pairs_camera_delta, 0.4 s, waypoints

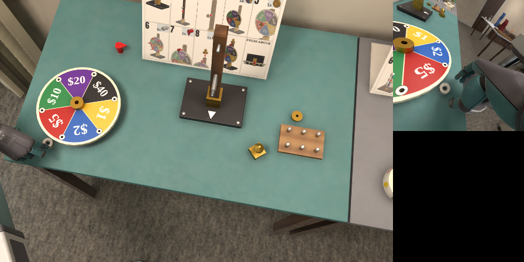R -478 39 1121, 10 18 98, 84 51 -18, 46, tips 15 17 122, 24 78 123, 6 78 123, -9 31 78, -18 32 70. Base. Camera 1131, 0 -32 -95

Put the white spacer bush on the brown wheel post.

position x=+7 y=-2 z=+15 rotation rx=+0.1 ry=-0.1 rz=+0.0 grip=-2 thumb thumb_x=+0 thumb_y=+1 thumb_z=+0 index index_x=+0 index_y=-3 index_z=+0 middle middle_x=+0 middle_y=-2 middle_z=+0 ring ring_x=+0 ring_y=+0 ring_z=-1 little little_x=+0 little_y=+0 little_z=+0
